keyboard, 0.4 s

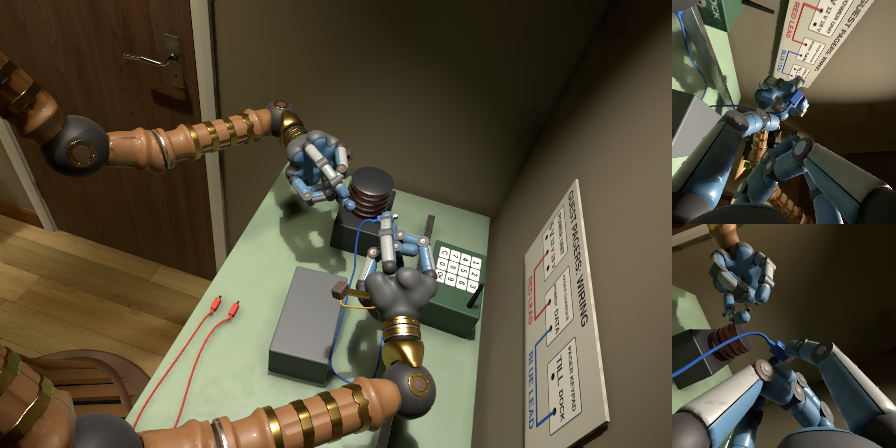R 171 576 563, -6 -21 97, 91 -40 -3, 0, tips 0 34 114, 15 0 180, 0 -8 139, -17 0 181. L 93 590 643, 51 -1 -86, 76 -47 46, 0, tips 0 -35 115, 22 0 179, 0 6 140, -22 0 179. Base. Camera 832, 9 72 69, 99 -13 0

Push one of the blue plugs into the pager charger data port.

L> thumb 0 1 0
